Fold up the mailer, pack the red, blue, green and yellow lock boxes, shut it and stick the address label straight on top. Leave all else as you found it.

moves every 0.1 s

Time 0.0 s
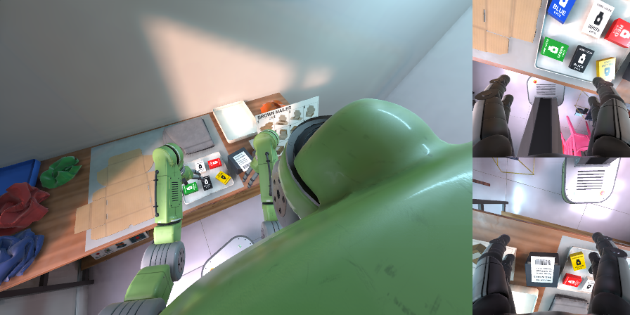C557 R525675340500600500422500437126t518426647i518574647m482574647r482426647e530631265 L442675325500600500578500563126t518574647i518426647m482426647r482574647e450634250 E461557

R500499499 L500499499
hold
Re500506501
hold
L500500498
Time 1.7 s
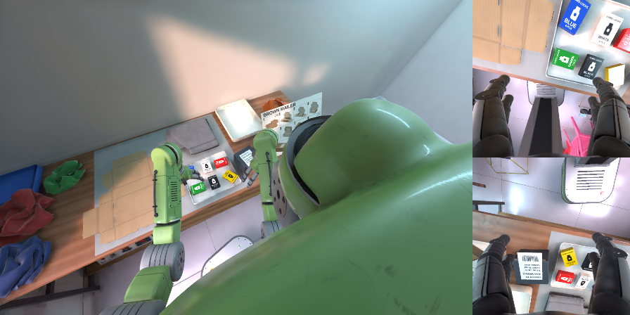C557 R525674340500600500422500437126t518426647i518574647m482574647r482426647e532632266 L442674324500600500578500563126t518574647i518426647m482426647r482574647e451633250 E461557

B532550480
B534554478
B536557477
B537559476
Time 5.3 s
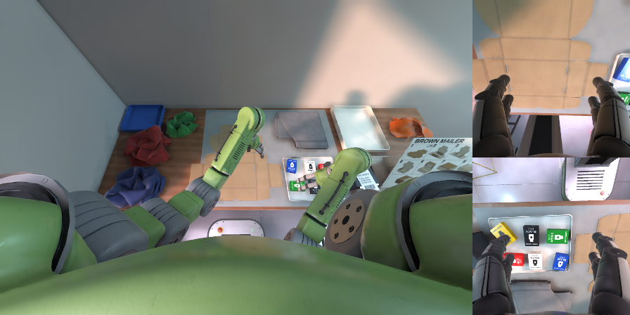C564 R586672302500600500400500500126t518426647i518574647m482574647r482426647e544630242 L512672342500600500600500500126t518574647i518426647m482426647r482574647e471632280 E500564

hold
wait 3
L498500500
L497500501501499501500
L494501504503499502500
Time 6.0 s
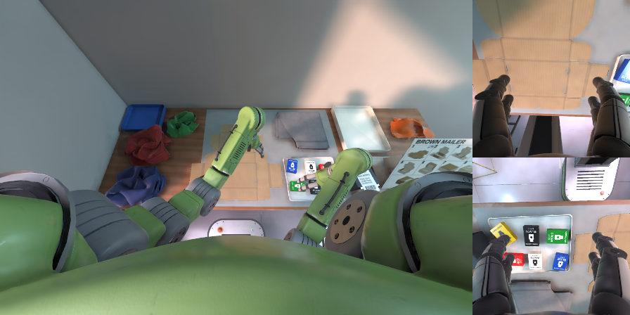C564 R586672302500600500400500500126t518426647i518574647m482574647r482426647e544630242 L511672343499600501600501501126t518574647i518426647m482426647r482574647e471632280 E500564

L491502507504498503500
L487504511506497505500
L485504514508496506500
L482504517509495507500
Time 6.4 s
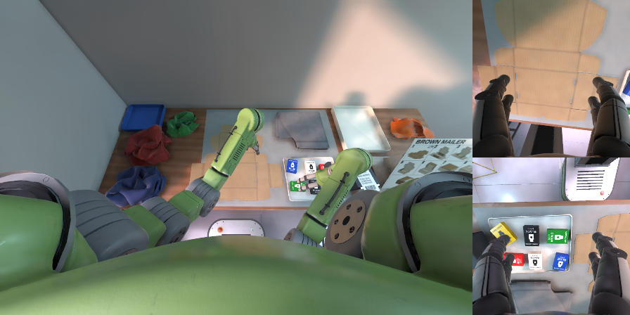C564 R586672302500600500400500500126t518426647i518574647m482574647r482426647e544630241 L506674348492599510600508506126t518574647i518426647m482426647r482574647e471632280 E500564

L479503520511495508500
L476503523513495509500
L475501526515494509500
L474499529517494509500
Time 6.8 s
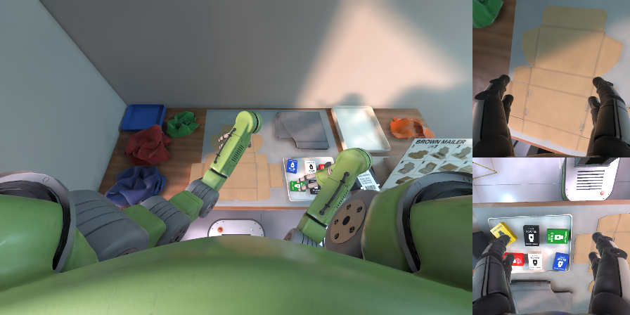C564 R586672302500600500400500500126t518426647i518574647m482574647r482426647e544630241 L496675359478594526597518516126t518574647i518426647m482426647r482574647e470633279 E500564

L474496531519495510500e496500495
L475493533521496509500
L477490534523497508500
L479488535525498508500
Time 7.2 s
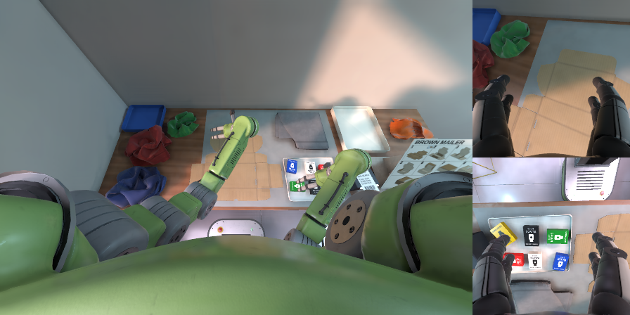C564 R586673302500600500400500500126t518426647i518574647m482574647r482426647e544631241 L486673374464579551593524528126t518574647i518426647m482426647r482574647e468635278 E500564

L483484535526500507500
L488481534527502505500
L494479532527505504500
L501478530527508503500
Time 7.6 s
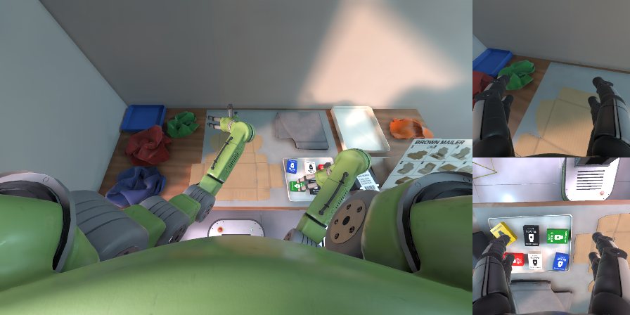C564 R586673302500600500400500500126t518426647i518574647m482574647r482426647e544631241 L482664390462552577592519533126t518574647i518426647m482426647r482574647e466636276 E500564

L509478527526511501500
L517480523525514499500
L525482518523518497500
L532487512520521496500
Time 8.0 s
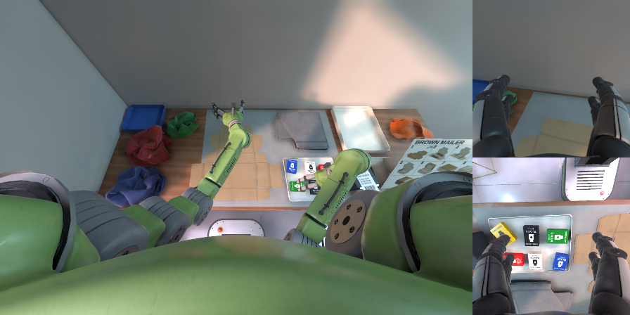C564 R586673302500600500400500500126t518426647i518574647m482574647r482426647e544631241 L490655400481524595598508518126t518574647i518426647m482426647r482574647e464638274 E500564

L538492505516524495500
L544499497513527494500
L548505490509529493500
L550512483504531493500
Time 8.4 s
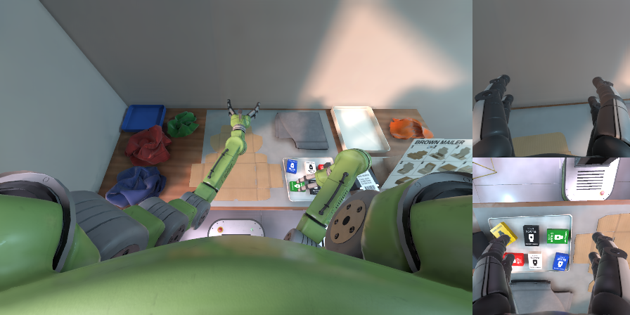C564 R586673302500600500400500500126t518426647i518574647m482574647r482426647e544631241 L510655399519508598598499481126t518574647i518426647m482426647r482574647e462640271 E500564

L550515478499532492500
L547518474495531492500
L543517473492530492500e498496504
L537517472488530493500
